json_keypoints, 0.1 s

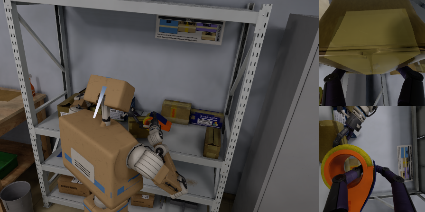R 418 62 294, 69 72 5, 5 -11 99, 20, tips 0 -23 146, 0 13 146. L 507 248 144, 56 -43 -71, 62 79 0, 97, tips 0 58 146, 0 -56 147. Base. Camera -540 -778 976, 69 58 -43, 66 -74 7
{"right": {"points": [336.0, -25.0, 288.5, 417.5, 64.2, 274.6, 419.4, 59.7, 314.0], "thumb": [0.0, -23.3, 145.8], "index": [0.0, 13.1, 145.9]}, "left": {"points": [440.8, 300.3, 228.6, 543.5, 294.1, 143.7, 471.4, 202.4, 143.3], "thumb": [0.0, 57.8, 146.4], "index": [0.0, -55.5, 146.9]}, "base": [0.0, 0.0, 0.000]}

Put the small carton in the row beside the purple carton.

{"right": {"points": [337.5, -45.8, 276.3, 416.0, 45.3, 267.4, 418.1, 42.5, 292.0], "thumb": [0.0, 5.4, 133.0], "index": [0.0, -21.8, 126.1]}, "left": {"points": [440.4, 312.2, 252.6, 538.7, 301.0, 167.6, 476.2, 220.1, 167.5], "thumb": [0.0, 42.6, 147.3], "index": [0.0, -30.9, 146.9]}, "base": [0.0, -0.1, 0.000]}
